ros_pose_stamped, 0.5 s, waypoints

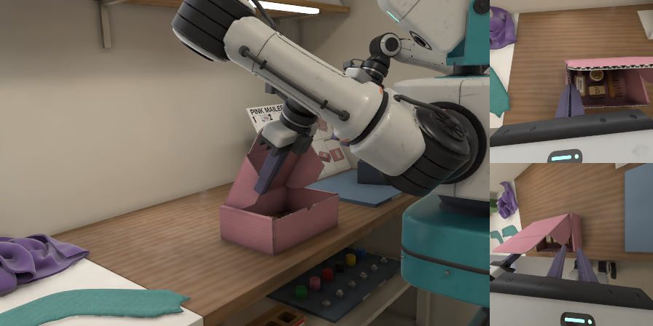R 408 -175 208, 21 47 -86, -25 -83 -51, 27. L 431 112 141, 54 -2 -84, 6 -100 6, 2. Base. Camera -168 806 380, 67 -72 -20, -74 -67 -4
right_pose: {position: {x: 0.4084, y: -0.1748, z: 0.2081}, orientation: {x: -0.953, y: 0.148, z: -0.069, w: 0.256}}
right_gripper: {position: 0.0268}
left_pose: {position: {x: 0.4307, y: 0.1124, z: 0.1413}, orientation: {x: 0.959, y: 0.035, z: 0.282, w: 0.020}}
left_gripper: {position: 0.0017}
base: {forward: 0.0000, left: 0.0000, turn_left: 0.000}

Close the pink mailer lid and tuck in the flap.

right_pose: {position: {x: 0.4151, y: -0.1775, z: 0.2186}, orientation: {x: -0.906, y: 0.185, z: 0.050, w: 0.377}}
right_gripper: {position: 0.0257}
left_pose: {position: {x: 0.4307, y: 0.1125, z: 0.1415}, orientation: {x: 0.958, y: 0.036, z: 0.284, w: 0.024}}
left_gripper: {position: 0.0000}
base: {forward: 0.0001, left: 0.0000, turn_left: 0.000}
